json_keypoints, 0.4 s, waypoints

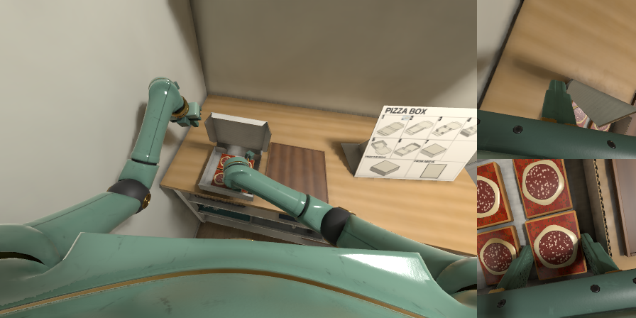R 377 8 914, 31 -6 -95, -19 -98 0, 68. L 562 204 1052, 39 -13 -91, 1 -99 15, 0. Base. Camera 97 4 1513, 55 3 -83, 5 -100 0
{"right": {"points": [339.8, 15.0, 1027.6, 384.7, 50.8, 913.6, 368.4, -35.2, 913.7]}, "left": {"points": [515.3, 220.3, 1161.2, 561.9, 194.4, 1053.3, 561.7, 214.2, 1050.3]}, "base": [0.0, 0.0, 0.000]}

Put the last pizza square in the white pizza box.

{"right": {"points": [338.5, 15.1, 1017.2, 383.1, 49.6, 903.1, 367.4, -33.6, 903.2]}, "left": {"points": [515.3, 220.2, 1161.2, 562.0, 194.2, 1053.3, 561.8, 214.3, 1050.2]}}
